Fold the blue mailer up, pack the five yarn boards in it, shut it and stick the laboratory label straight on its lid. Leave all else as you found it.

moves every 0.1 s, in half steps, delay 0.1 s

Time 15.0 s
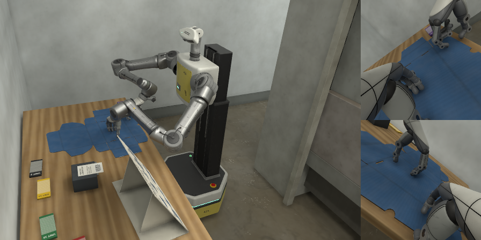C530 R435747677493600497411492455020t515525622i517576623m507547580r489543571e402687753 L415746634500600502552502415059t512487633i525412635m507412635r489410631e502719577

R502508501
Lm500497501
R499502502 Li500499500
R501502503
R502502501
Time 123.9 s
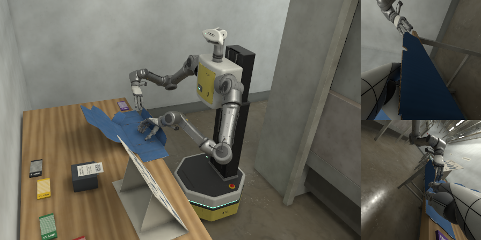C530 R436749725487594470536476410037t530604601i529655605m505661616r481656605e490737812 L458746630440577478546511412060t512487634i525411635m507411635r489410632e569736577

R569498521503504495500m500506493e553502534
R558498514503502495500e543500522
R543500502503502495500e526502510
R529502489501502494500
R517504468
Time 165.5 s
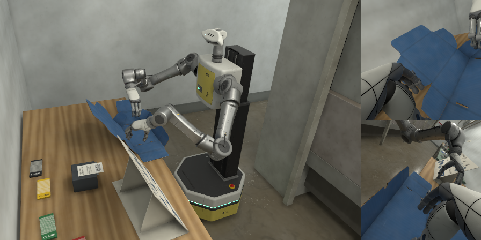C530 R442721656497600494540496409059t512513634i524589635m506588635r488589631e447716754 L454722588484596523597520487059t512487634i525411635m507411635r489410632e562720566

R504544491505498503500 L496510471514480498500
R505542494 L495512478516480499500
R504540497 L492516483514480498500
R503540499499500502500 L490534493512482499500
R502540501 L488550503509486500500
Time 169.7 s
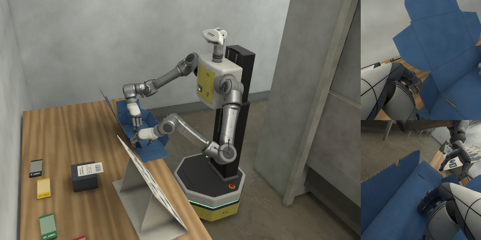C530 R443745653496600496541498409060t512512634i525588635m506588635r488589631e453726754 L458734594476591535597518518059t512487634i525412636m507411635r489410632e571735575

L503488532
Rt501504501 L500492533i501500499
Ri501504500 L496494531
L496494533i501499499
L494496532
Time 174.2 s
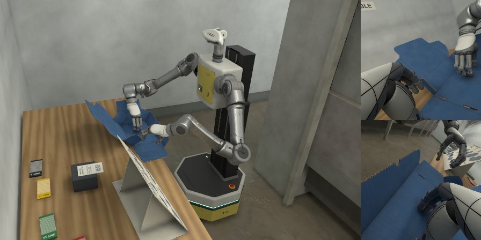C530 R443745653495600497541499409059t512513634i525588635m506588635r488589631e453725754 L472727594464588531591540490060t512487634i525411635m507411635r489410632e589733573

L527492513499514517500
Ri501503501 L527492513499514517500
L527492513499514517500
L528494515499514517500
Rt500501500 L528494515499514517500
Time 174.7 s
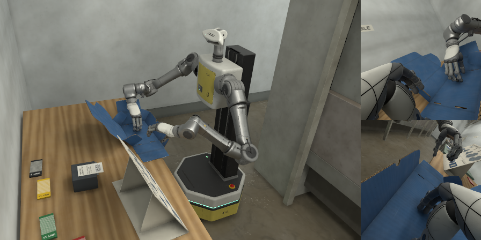C530 R443745653495600496541499409059t512513634i525588636m506588635r488589631e453726754 L480725597455582535581554478060t512487634i525411635m507411635r489410632e599734575

Ri500504500 L530494516499514517500e531508514
L531494514499514517500e528510515
L531496514499516517500e529510518
L530498516499516517500e526508519
L532504517501516516500
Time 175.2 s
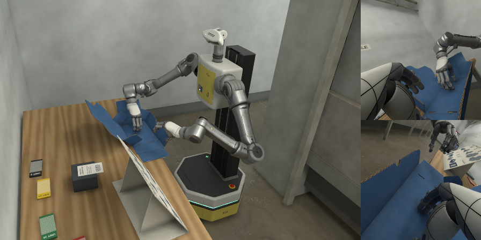C530 R443745653495600497541499409059t512513634i525588635m506588635r488589631e453726754 L488723601447575539568566467060t512487634i525411635m507411635r489410632e608736579

L535510521502516514500
R501516503 L537514524505516513500
L538516527505518513500
L535520525505518513500
Ri501504501 L524522524505518513500
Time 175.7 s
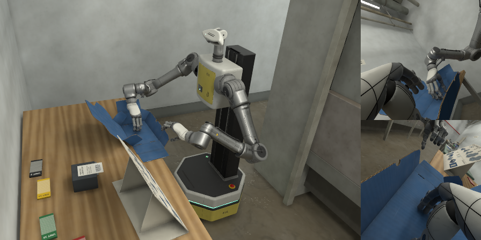C530 R443745653495600497541499409059t512513634i525588635m506588635r488589631e453726754 L496726606443567548555574461060t512487634i525411635m507411635r489410632e616740587

L509524524504514511500
L494522526502510505500
R501518503 L483522532501506503500
L477522536
L478516534
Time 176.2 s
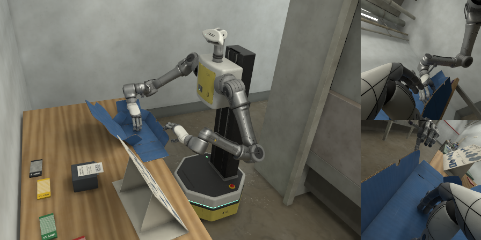C530 R443745653496600496541498409059t512513634i525588636m506588635r488589631e453726754 L497732614443560556543580458060t512487634i525411635m507411635r489410632e614746594

L482510525
hold
Ri500505500
hold
L499500502
L497498501
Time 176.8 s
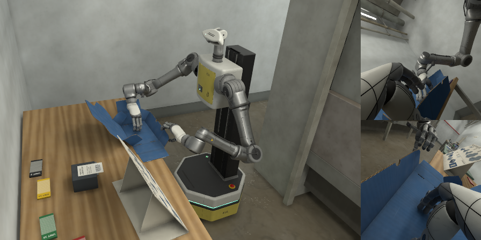C530 R443745653495600496541499409059t512513634i525589636m506588635r488589631e453726754 L494734618443560556544580458060t512487634i525411635m507411635r489410632e612748595

L493494497
L489488490
L482484487
L475482486
Rt500499500i500504500 L472484489
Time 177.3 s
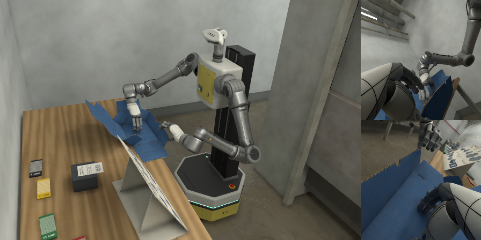C530 R443745653495600497541499409059t512513634i525589635m506588635r488589631e453726754 L492732616443560556544580458060t512487634i525411635m507411635r489410632e609748593

L468482492
L467482496
L467482500t500499499
L469484505t500498499
L469484510t501497499
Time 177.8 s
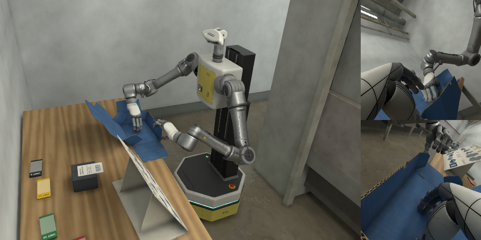C530 R443745653495600497542499409059t512513634i525588635m506588635r488589631e453726754 L484728614443561556544580458062t512489634i525411635m507411635r489410632e600747589

L468488516t501496500
L468490521
L472492522
L476492524t501497500
L474492528
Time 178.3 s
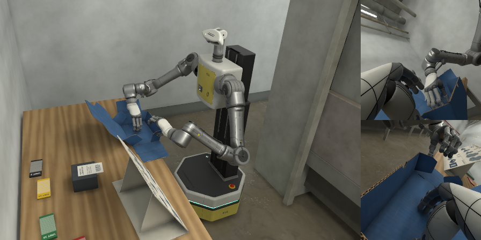C530 R443745653495600497542499409059t512513634i525589635m506588635r488589631e453726754 L475725619443561556544580458060t512488634i525411635m507411635r489410632e592747587

L476494528
L481498531t500497500
L485500533
L488504536t500497501
L491506533
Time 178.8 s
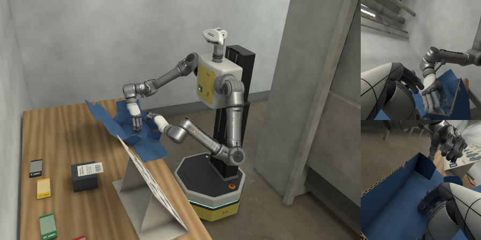C530 R443745653495600497542499409059t512513634i525589635m506588635r488589631e453726754 L470724625443561556544580458059t513486634i525411635m507411635r489410632e587748588

L495508531
L499506526t500499500
Ri501505501 L501504521t500501500
L502504514
L500502509
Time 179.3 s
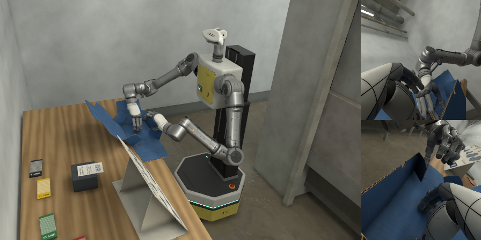C530 R443745653495600497541499409059t512513634i525589635m506588635r488589631e453726754 L469726633443561556544580458058t513485634i525411635m507411635r489410632e586750591

Lt500501499
hold
L500500500t500501499
Lt500501500
hold
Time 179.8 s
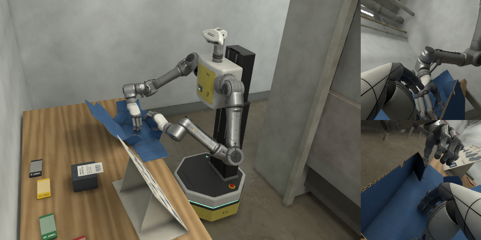C530 R443745653496600496541498409059t512513634i525589636m506588635r488589631e453726754 L469726634443560556544580458059t513486633i525411635m507411635r489410632e586750592

Ri500504501 L499500497t500498501i500502501m500502500r500502500
L496498489t501494500i500506500m500506500r500506500
L494496480t501491500i500509500m500509500r500509500
Ri500505500 L495494469t502489500i500511500m500510500r500510500
L496494461t500498500i500503500m500503500r500505500
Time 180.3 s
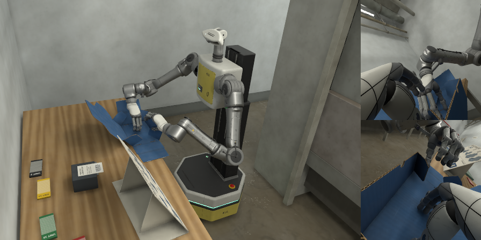C530 R443745653496600496541498409059t512513634i525588636m506588635r488589631e453726754 L468726630443560556544580458045t514480634i525418635m506419635r489418632e585750590

L503496460t500492498i500504499m500502499r500505500
Rt500499501i500505500 L512498461t502479495i499511497m500506498r500504500
L520500463t503468490i498518495m500510497
L522502466t502473491i499516496m500510498
L526504468t500486495m500507499
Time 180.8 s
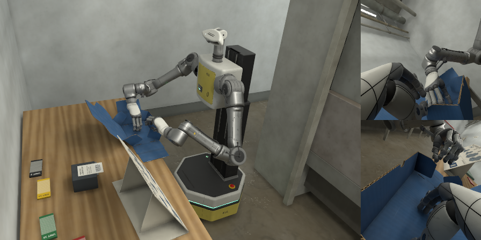C530 R443745653495600497542499409059t512513634i525589636m506588635r488589631e453725754 L471725620443560556543580458003t519452627i523436631m506429633r489425632e588747587

Rt500499500 L529506467499498497500t495523508i501489504m500496503
L529508467i501489504
L527508471
L528516473497500496500t497519504
L529520476497498496500t496520504m500499500
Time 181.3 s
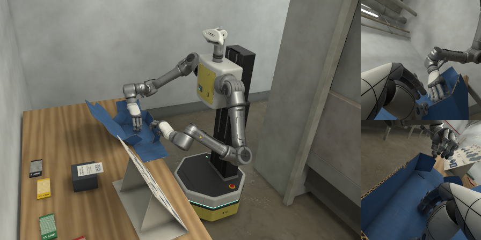C530 R443745653495600497542499409059t512513634i525589636m506588635r488589631e453725754 L478726611443561555545579458016t517459631i525427635m507427635r489425632e595745586

Ri501505500 L527522480497498496500t496522504
L525524479t496522504
Rt500499500 L524518476499498497500t499507501
L526516472t501495499
Rt500499499 L528514473497498496500t502491499
